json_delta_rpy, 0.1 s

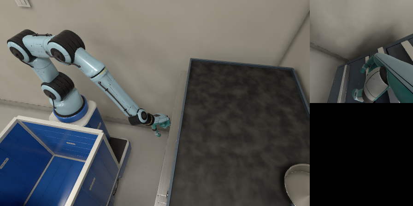R 259 -571 560, -14 -31 -94, 91 -42 0, 37, tips 18 18 148, 18 93 149, 8 52 88, -11 48 79, -25 46 71. Camera -335 -696 1529, 62 17 -76, 22 -98 -4

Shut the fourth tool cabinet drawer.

{"arm": {"position": {"x": -0.1, "y": -3.4, "z": 0.0}}}
